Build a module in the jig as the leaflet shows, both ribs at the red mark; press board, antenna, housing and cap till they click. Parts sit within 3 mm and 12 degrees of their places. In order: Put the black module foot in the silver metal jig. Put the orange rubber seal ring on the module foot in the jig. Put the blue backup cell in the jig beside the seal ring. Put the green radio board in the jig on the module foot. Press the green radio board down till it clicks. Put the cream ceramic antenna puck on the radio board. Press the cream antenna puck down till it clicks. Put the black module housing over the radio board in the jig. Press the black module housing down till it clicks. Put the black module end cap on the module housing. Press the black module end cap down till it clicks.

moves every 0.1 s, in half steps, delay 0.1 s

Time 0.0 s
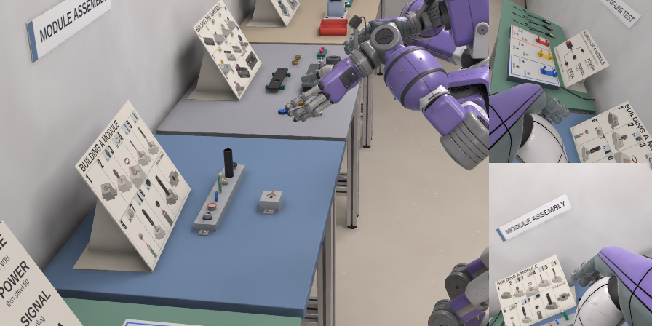C525 R574659762448547429416487553096t515488623i521606624m504606625r487607622e618675850 L525658679420543541533474591096t515512623i521394624m504394625r487393622e609670631

hold
B501502502
B503506506
B505512512
B508517518
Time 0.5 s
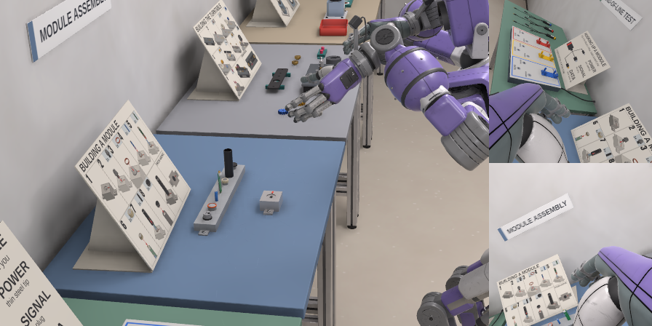C525 R572659759449547428415487551096t515488623i521606624m504606625r487607622e614675847 L524658675419543540531474591096t515512623i521394624m504394625r487393622e609670629

B511522523
B512527528
B514531532
B515533534
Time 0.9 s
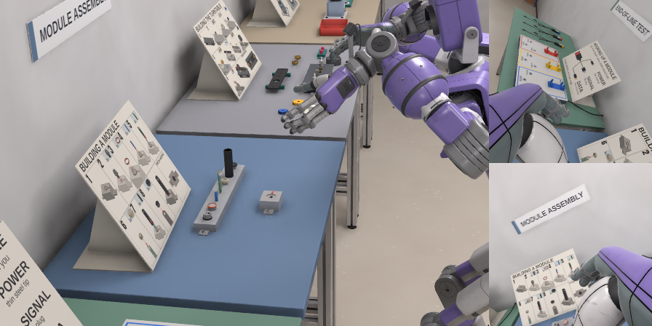C525 R560659743455547424411487544096t515488623i521606624m504606625r487607622e595675835 L520658655416543533523474594096t515512623i521394624m504394625r487393622e608670617

B516536536
B516536537
B515535536
B514534535
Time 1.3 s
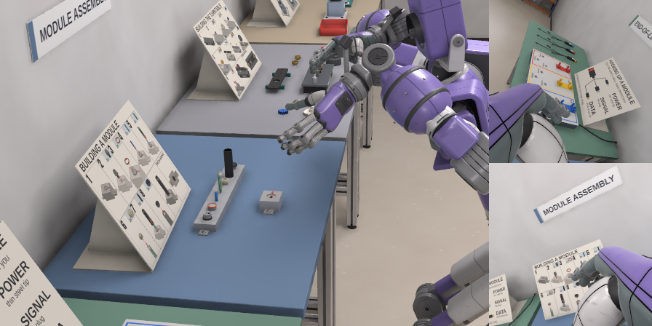C525 R547659720464547419407487534096t515488623i521606624m504606625r487607622e572675815 L516658628413543523513474596096t515512623i521394624m504394625r487393622e609670600

B514531532
B513527529
B511524525
B508519519
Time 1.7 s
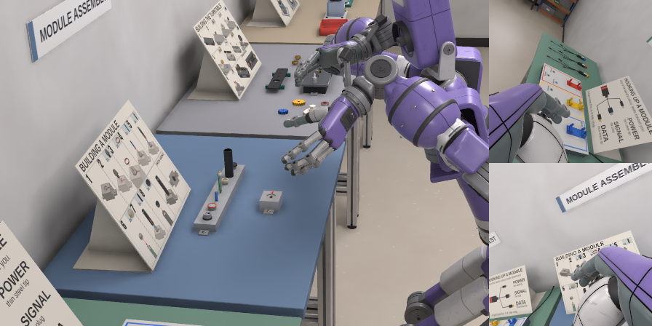C525 R538659701472547416404487525096t515488623i521606624m504606625r487607622e554675798 L516658607411543515504474596096t515512623i521394624m504394625r487393622e611670587

B506513513
B503507508
hold
hold
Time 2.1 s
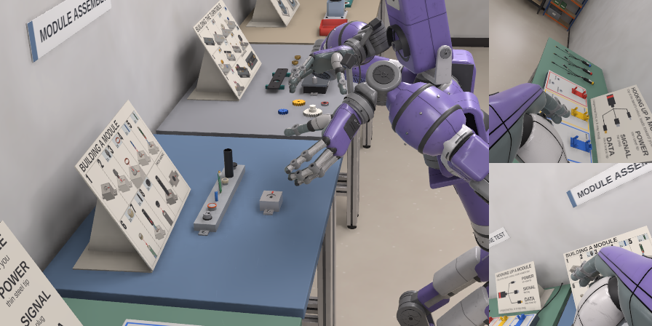C525 R537659695474547416403487522096t515488623i521606624m504606625r487607622e550675792 L517658600411543513501474596096t515512623i521394624m504394625r487393622e613670583

hold
hold
hold
hold
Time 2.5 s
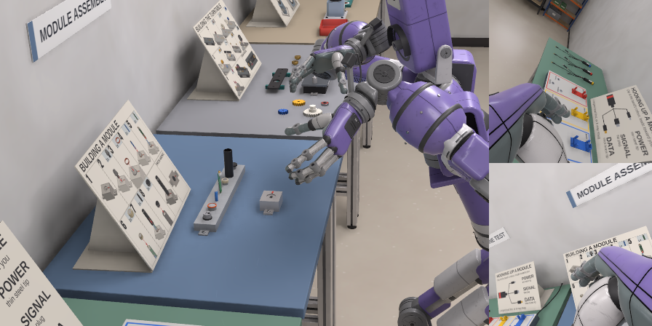C525 R537659695474547416403487522096t515488623i521606624m504606625r487607622e550675792 L517658600411543513501474596096t515512623i521394624m504394625r487393622e613670583

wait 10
Ri498500500m500487500r500495501
Ri496500500m500461491r500472499
Ri495500500m501444468r501440477
Rm502455454r502442452
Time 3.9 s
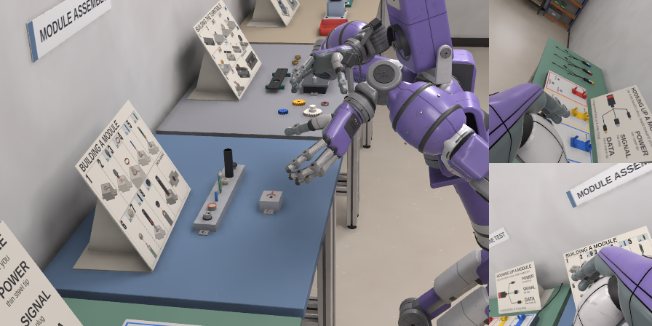C525 R537659695474547416403487522088t515488623i518605624m504577621r487586622e550675792 L517658600411543513501474596096t515512623i521394624m504394625r487393622e612670583

Ri498500500m502478461r505469452
Rm501495480r502493469
Rr500500489
Rm500500498r500500495
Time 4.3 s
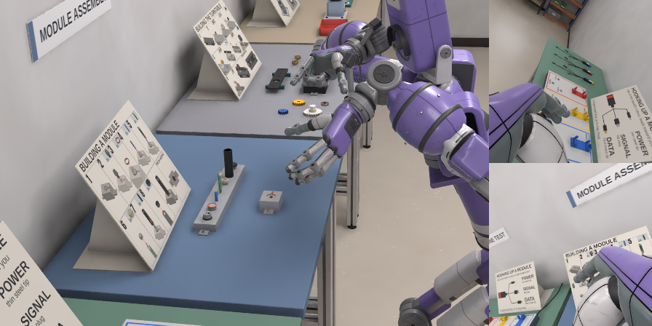C525 R537659695474547416403487522072t515488623i515605624m506544575r490540568e550675792 L517658600411543513501474596096t515512623i521394624m504394625r487393622e612670583

R492504500506498501500t500504501i500496501
R467512502522492503500t500510501i500490501
R439528503538486505500t500512501i500489501
R419550504548482508500t500513500i500487500
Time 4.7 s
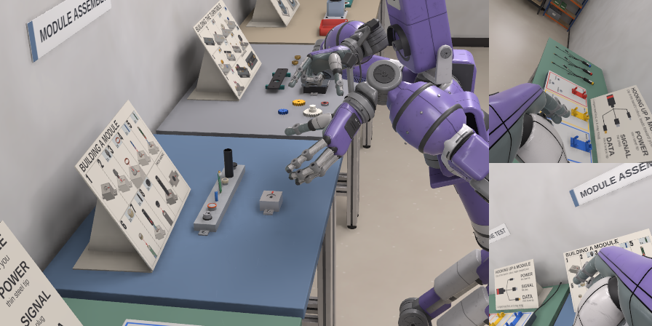C525 R532662695477556420403483517060t515495624i515597625m506544574r490540566e551675794 L517658600411543513501474596096t515512623i521394624m504394625r487393622e612670583

R402568504555478510500t500512500i500487500
R402576504555478510500t500513500i500487500
R404580503555480510500t500514500i500487500
R407584501557478510500t500512500i500495500
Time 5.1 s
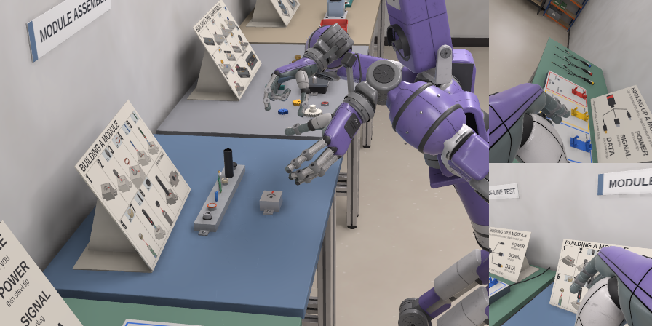C525 R509680698484585450404475489033t515513624i515579625m506544574r490540566e550677793 L517658601411543513501474596096t515512623i521394624m504394625r487393622e612670583

R407590499559478511500t500503500i500495500
R413590501555480510500t500501500i500497500
R416592499555480510500t500498500i499500500
R418598500557478510500t500507499i500493499m500500499r500500499
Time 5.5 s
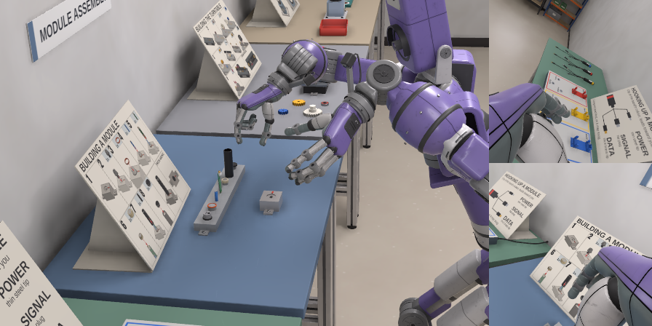C525 R489701699483598488409480463027t515518624i515575625m506544574r490540566e545677783 L517658601411543513501474596096t515512623i521394624m504394625r487393622e612670583

R426598498557478512500t500501500i500499500m500500501r500500499
R437594496557478512500t500505500i500496500m500499500
R449584497553480511500t500499500i500502500m500500501r500500501
R462570497541484508500i500501500
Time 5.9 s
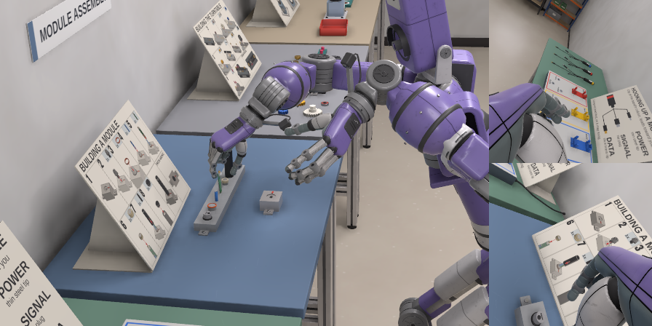C525 R475721701475593526419495442021t515522624i515572625m506543574r490540566e541679769 L517658600411543513501474596096t515512623i521394624m504394625r487393622e612670583

R474556498528490505500
R484542498
R492524500
R498510501500500502500
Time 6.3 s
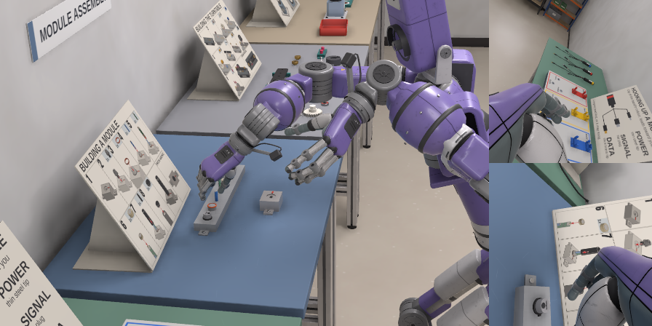C525 R470730701472589536421501438023t515520624i515573625m506543575r490540567e540682764 L517658600411543513501474596096t515512623i521394624m504394625r487393622e612670583

hold
hold
E499501
E487514
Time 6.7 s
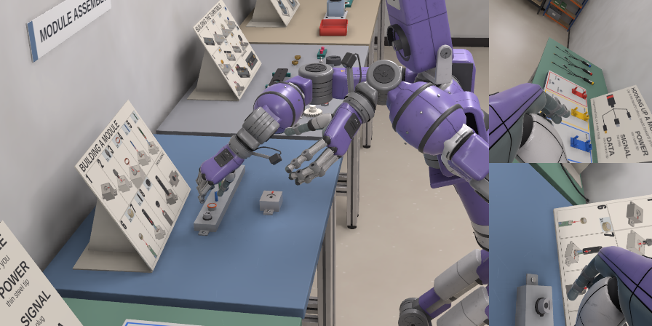C525 R470731701472589536421500438023t515520624i515573625m506543575r490540567e540682764 L517658600411543513501474596096t515512623i521394624m504394625r487393622e612670583

E462542
E433574
E411598
E405604
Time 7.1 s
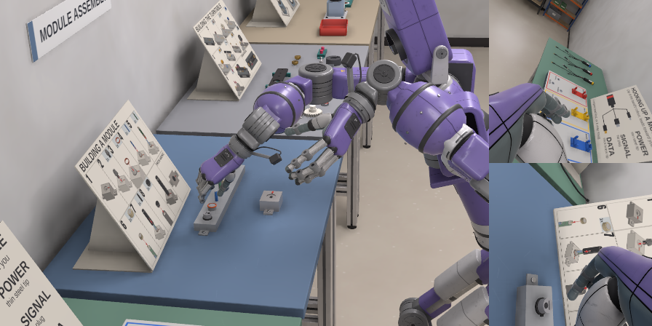C525 R470731701472589536421500438023t515520624i515573625m506543575r490540567e540682764 L517658600411543513501474596096t515512623i521394624m504394625r487393622e612670583

E420588
E449556
hold
hold
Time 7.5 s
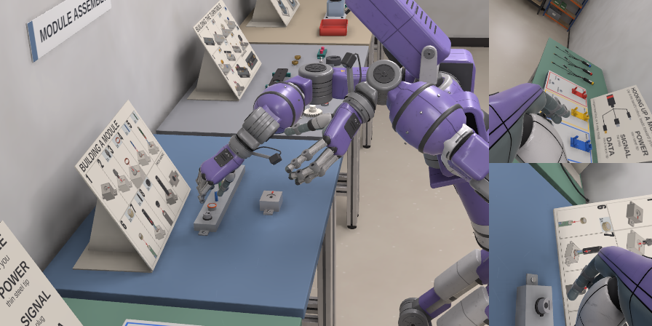C525 R470731701472589536421500438023t515520624i515573625m506543575r490540567e540682764 L517658600411543513501474596096t515512623i521394624m504394625r487393622e612670583

hold
hold
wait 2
R490520493
R482540488
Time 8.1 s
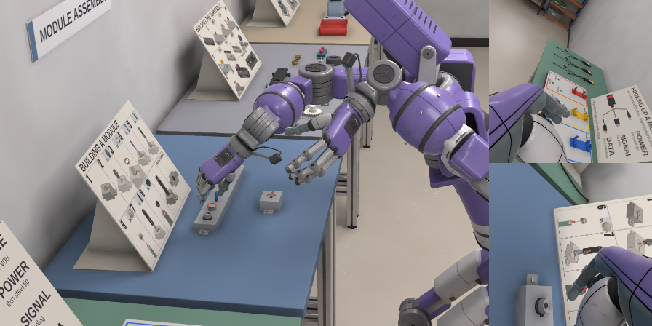C525 R470731701471589536421500438023t515520624i515573625m506543575r490540567e540683763 L517658601411543513501474596096t515512623i521394624m504394625r487393622e612670583

R487546489502498501500
R492540492
R495526497
R499514498
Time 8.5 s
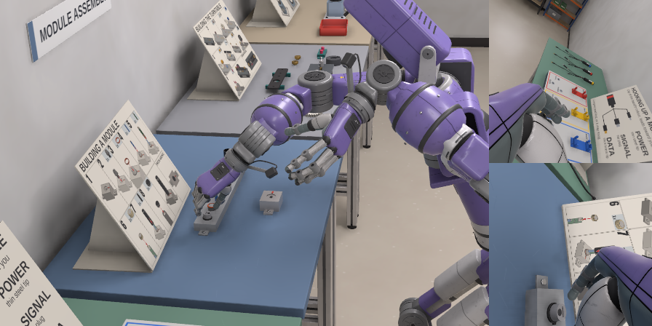C525 R467740699471588537422500438023t515520624i515573625m506543575r490540567e540687759 L517658600411543513501474596096t515512623i521394624m504394625r487393622e612670583

hold
hold
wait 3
R501500502
hold
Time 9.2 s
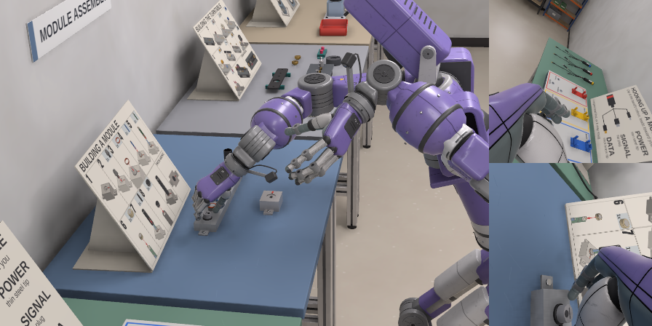C525 R467741699471588537422500438023t515520624i515573625m506543575r490540567e540688759 L517658600411543513501474596096t515512623i521394624m504394625r487393622e612670583

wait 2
Rt500504500i500496500
hold
Rt500504500
Rt500503500i500496500
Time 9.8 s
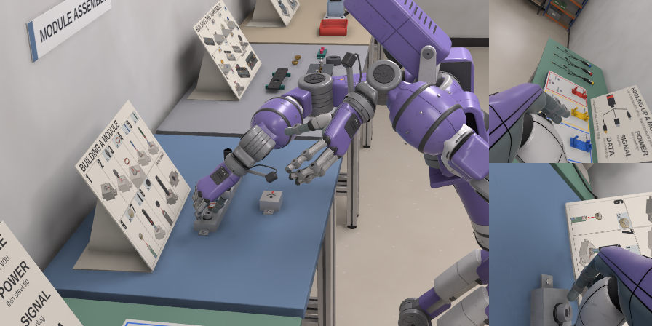C525 R467741699471588537422500438017t515524624i516570625m506543575r490540567e540688760 L517658600411543513501474596096t515512623i521394624m504394625r487393622e612670583

Rt500503500
Rt500503500i500496500
Rt500503500i500496500
Rt500503500i500496500
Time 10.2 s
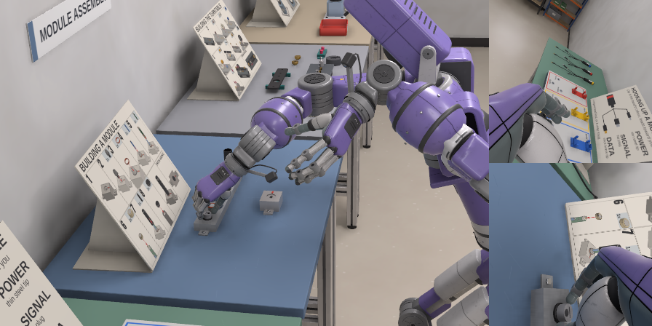C525 R467741699471588537422500438012t515527624i516566625m506543575r490540567e540688760 L517658600411543513501474596096t515512623i521394624m504394625r487393622e612670583

Rt500503500i500496500
Rt500503500i500496500
Rt500504500i500496500
Rt499501500i499500500
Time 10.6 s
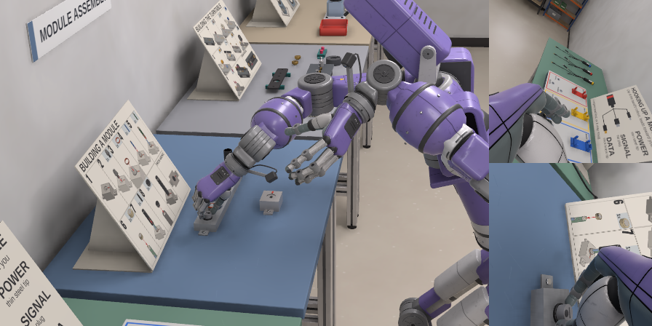C525 R467741699471588537422500438008t515530624i516562626m506543575r490540567e540688760 L517658600411543513501474596096t515512623i521394624m504394625r487393622e612670583

Rt500503499i500496498m500500499r500500499
Rt500507498i501491497m500500497r500500497
Rt501509497i502490497
Rm500500497r500500497
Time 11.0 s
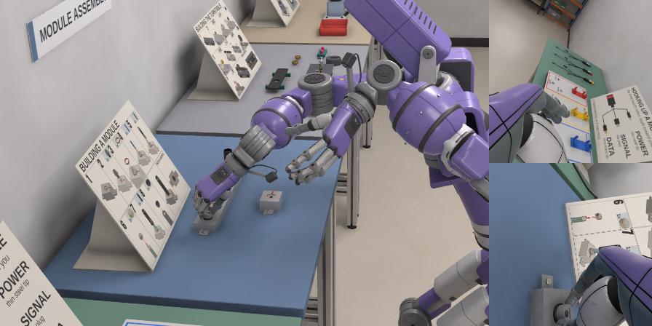C525 R467741699471588537422500438007t515531624i516561625m506544572r490540564e540688760 L517658600411543513501474596096t515512623i521394624m504394625r487393622e612670583

Rm500500497r500500497
Rm500500497
Rm500500497r500500497
hold
Rm500500497r500501497
R500494500
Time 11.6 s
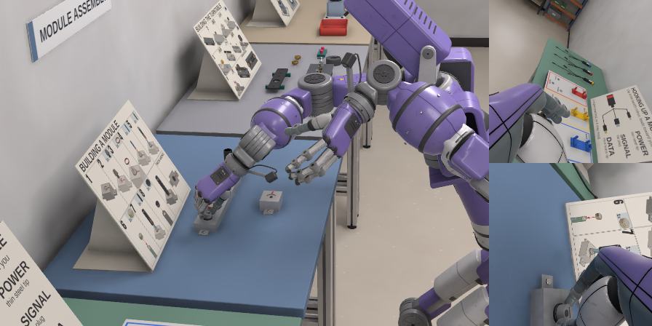C525 R467741699471588537422500438007t515531624i516561625m506544568r490541560e540688759 L517658600411543513501474596096t515512623i521394624m504394625r487393622e612670583

R500484500m500500497r500501497
R500476500
R500468500m500500497r500501498
R518468512
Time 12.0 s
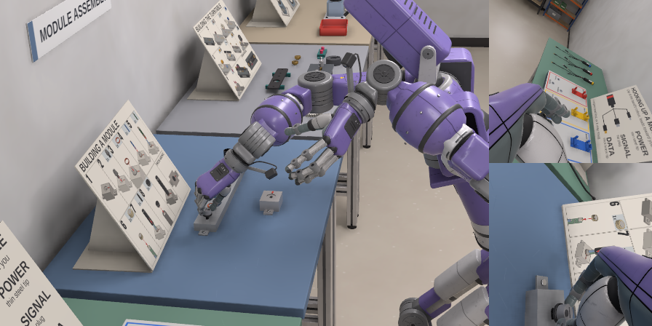C525 R467737699471588537422500438007t515531624i516561625m506544565r490542556e540685760 L517658600411543513501474596096t515512623i521394624m504394625r487393622e612670583

R548474530
R573480546499502498500
R587484552
R592490553e520498580
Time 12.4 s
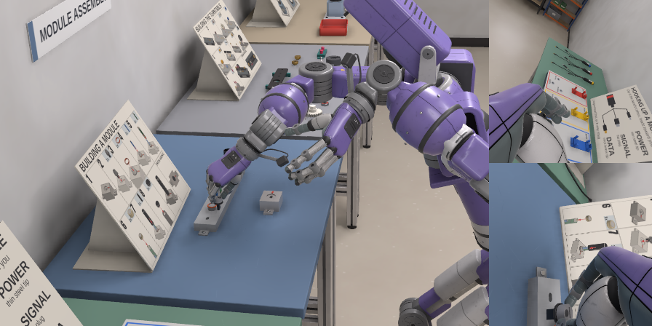C525 R481731707471588536422500438007t515531624i516561625m507544563r490543556e542681775 L517658601411543513501474596096t515512623i521394624m504394625r487393622e613670583

R594492555e526498578
R587496552
R580500548499502496500
R570510541
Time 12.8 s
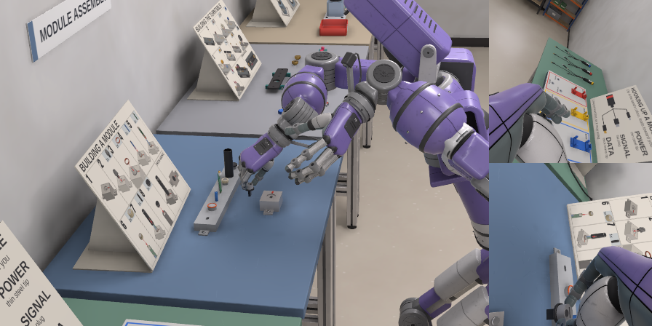C525 R501730718471589536421499438007t515531624i516561625m507544563r490543556e548681790 L517658601411543513501474596096t515512623i521394624m504394625r487393622e613670583

R549512528
R528514517
R510512507
R502508501
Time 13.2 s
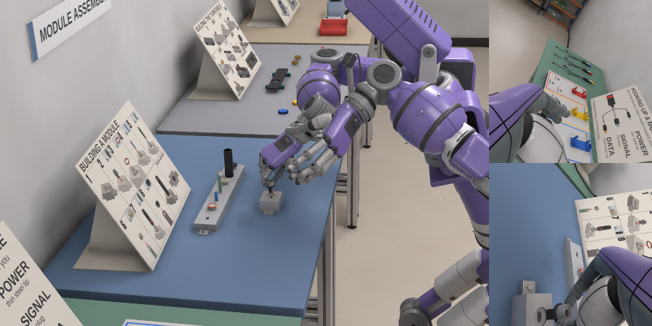C525 R508733723472589536421500439007t515531624i516561625m507544563r490543556e551682795 L517658600411543513501474596096t515512623i521394624m504394625r487393622e613670583

hold
hold
hold
R499502498501500502500
R499506498501498504500
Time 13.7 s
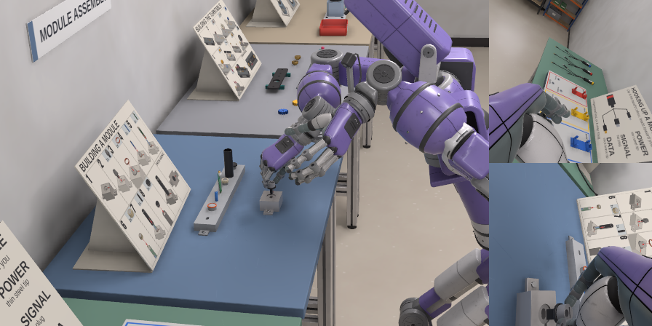C525 R508733722472589536421500439007t515531624i516561625m507544563r490543556e551682795 L517658600411543513501474596096t515512623i521394624m504394625r487393622e613670583

R502510499501498504500
R500510500499498504500
R500508500
R500506500500500500500
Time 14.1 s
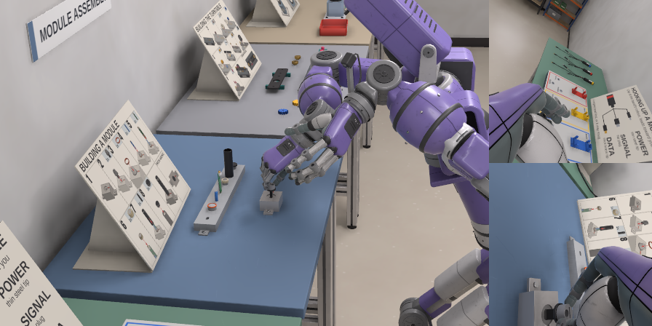C525 R508735722469588536422498438007t515531624i516561625m507544563r490543556e551684795 L517658601411543513501474596096t515512623i521394624m504394625r487393622e613670583

R500506500
R500506500
R500504500
R500506500t502508498m500501500r500501500
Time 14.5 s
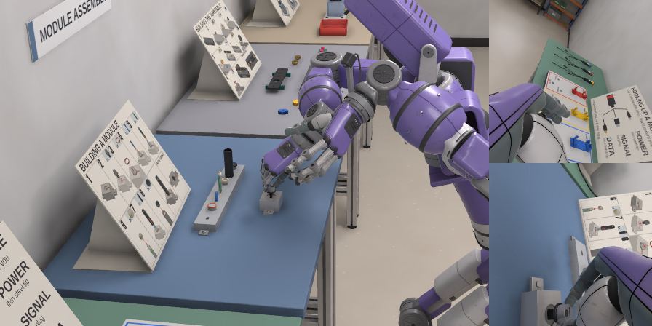C525 R508736722469588536422498438007t515531624i516561625m507544563r490543556e551684795 L517658600411543513501474596096t515512623i521394624m504394625r487393622e613670583

R500510500
R500512500
R500512500
R500510500
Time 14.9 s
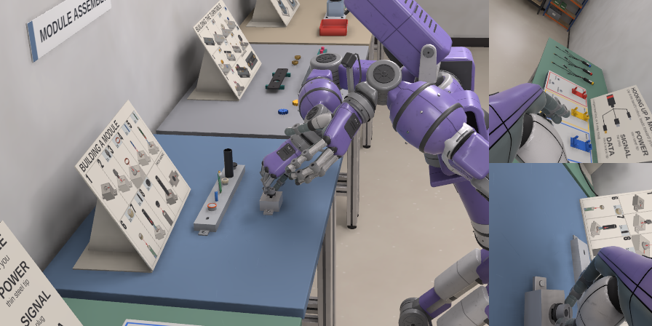C525 R508738722469588536422498438007t516531624i516561625m507545563r490543556e551686795 L517658600411543513501474596096t515512623i521394624m504394625r487393622e613670583

R500508500
hold
R500500500
hold
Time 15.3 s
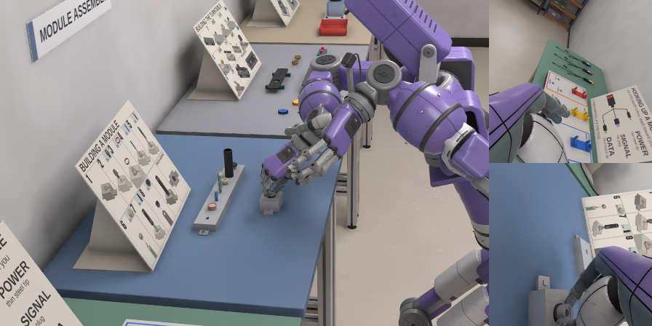C525 R508739722469588536422498438007t516531624i516561625m507545563r490543556e551686795 L517658600411543513501474596096t515512623i521394624m504394625r487393622e613670583

hold
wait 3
Ri501492498
R501502502t500503499i500496499
Rt500499500i500501500
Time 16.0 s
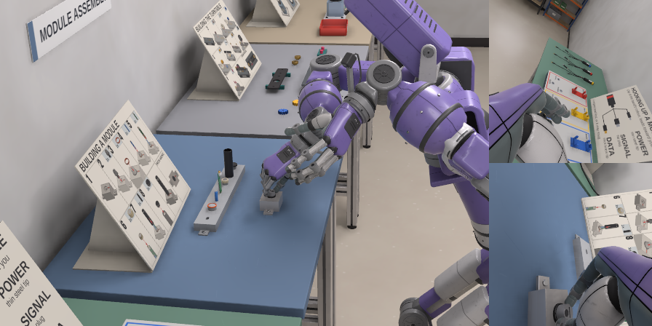C525 R508739722469588536422498438007t516531624i516562625m507545563r490543556e551686795 L517658600411543513501474596096t515512623i521394624m504394625r487393622e613670583

R500500500
R500498500t500498500i500501500
R500496500t500497500i500502500
R500488500t500496500i500504500
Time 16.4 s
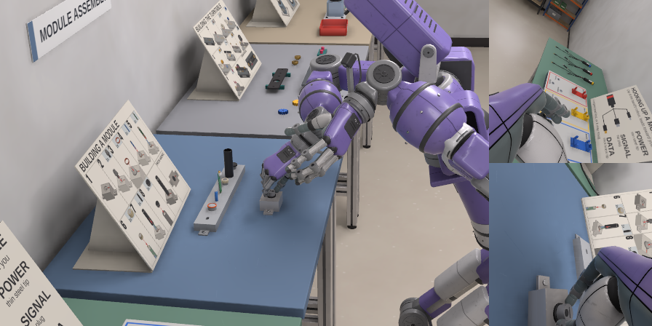C525 R508739722469588536422498438011t516528624i516564625m507545563r490543556e551686795 L517658600411543513501474596096t515512623i521394624m504394625r487393622e613670583

R496476499t500493500i500509500m500498503r500498504
R471464492m500498507r500497506
R441458481t499496501i499505500m500498508r500498507
R420468475499500498500t499498501m500500506r500499506
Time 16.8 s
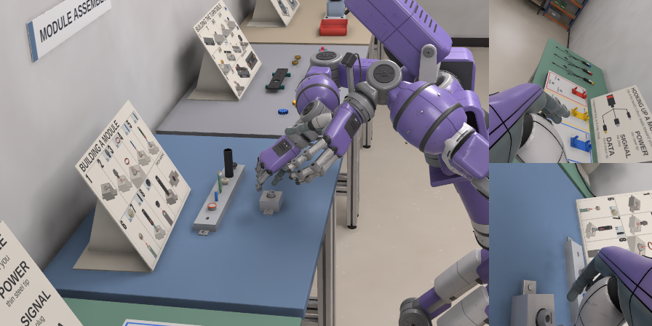C525 R501732721470588536422499438021t516522624i516572625m507542569r490541561e549682792 L517658601411543513501474596096t515512623i521394624m504394625r487393622e613670583

R409486471499500498500m500501505
R403502471i500501500r500500503
R407514472500500500500
R418522475498500499500
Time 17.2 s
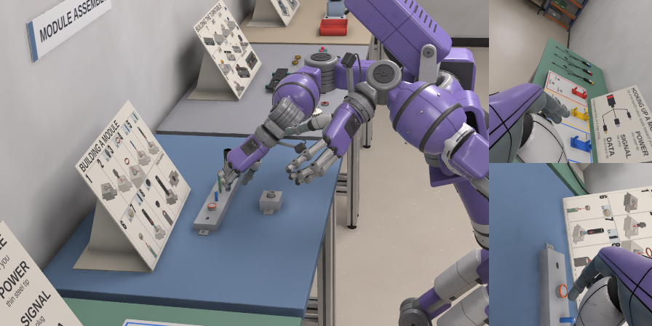C525 R479732714472589536421500438023t515521625i515573625m507543574r490540566e544682781 L517658600411543513501474596096t515512623i521394624m504394625r487393622e613670583

R434526479
R455522488
R476518494
R489512497
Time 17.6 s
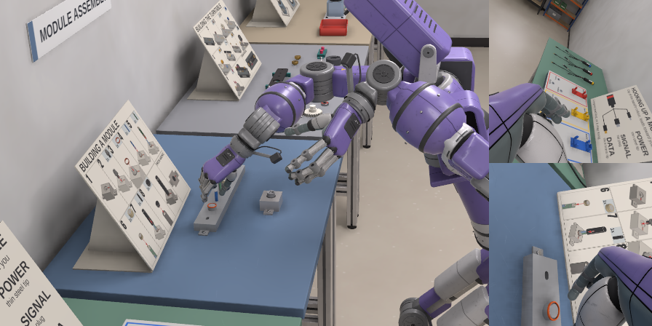C525 R470736711472589535421500438023t515521625i515574625m507543574r490541566e542685773 L517658600411543513501474596096t515512623i521394624m504394625r487393622e613670583

hold
R500500500500500500500
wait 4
R499502498
hold
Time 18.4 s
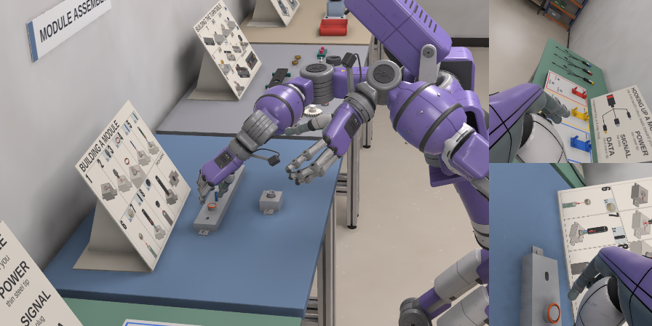C525 R470737711472589536422500438023t515521625i515574625m507543574r490541566e542685773 L517658600411543513501474596096t515512623i521394624m504394625r487393622e613670583

hold
hold
R500512500t500506500i500495500
R500522500
R500522500t500506500i500495500
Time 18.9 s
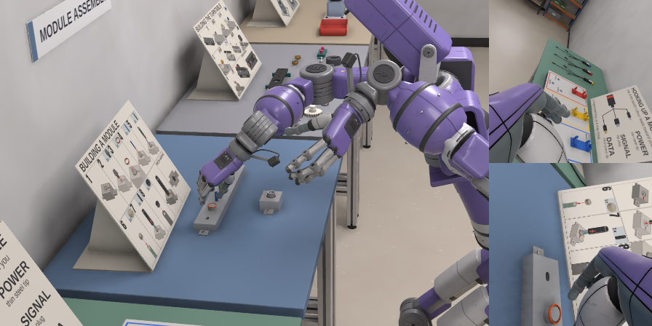C525 R470739711472589535421500438017t515525625i515570625m507543574r490541566e542686772 L517658600411543513501474596096t515512623i521394624m504394625r487393622e613670583

R500518500t500505500i500495500
R500510500t500505500i500495500
Rt500505500i500495500
R500502500t500500499i500495500
